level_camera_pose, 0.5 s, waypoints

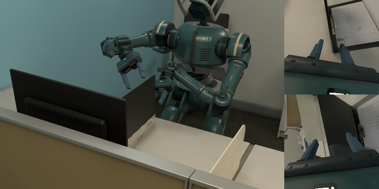R 7 560 1612, 34 62 -71, -65 70 30, 80. L 113 707 1748, -33 59 -73, -74 32 60, 47. Camera 1566, 2 36 93, 100 -7 0
R502640653534562429435570530080 L528677687467559427426532560047

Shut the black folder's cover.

R492646657533564431433568530080 L539671693466559427426531560070
